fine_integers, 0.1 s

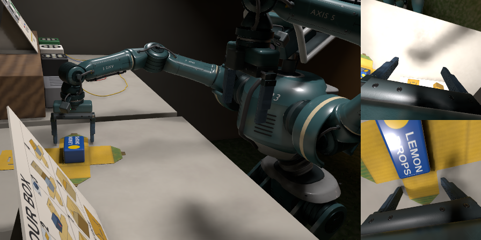R 620 -233 18, 0 0 -100, 99 -13 0, 99. L 343 237 273, 0 0 -100, 0 100 0, 110. Base. Camera 724 758 474, -40 -84 -36, -91 40 9
61955,-23299,1830,-23580,-20736,-51,9868,34289,23706,27262,-28,31410,-8,11000,0,0,0

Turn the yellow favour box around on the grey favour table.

61955,-23298,1530,-23579,-20736,-46,9868,34282,23700,27265,-24,31411,-7,11000,3,0,0
